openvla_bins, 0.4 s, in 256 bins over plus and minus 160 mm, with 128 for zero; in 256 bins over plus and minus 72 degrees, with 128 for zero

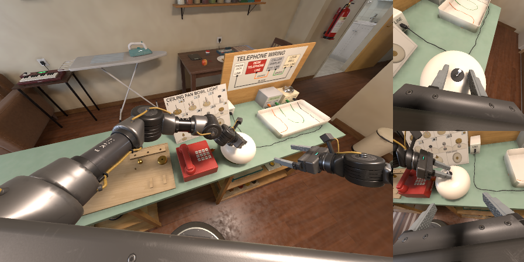R 382 96 557, -42 -6 91, 84 -41 36, 110. L 245 44 718, 63 13 77, 55 63 -55, 45. Base. Head 5 49. Camera 710, 0 -66 -75

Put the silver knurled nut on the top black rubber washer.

128 128 128 128 128 128 254 77 128 100 123 125 125 91 128 128 128 128 128
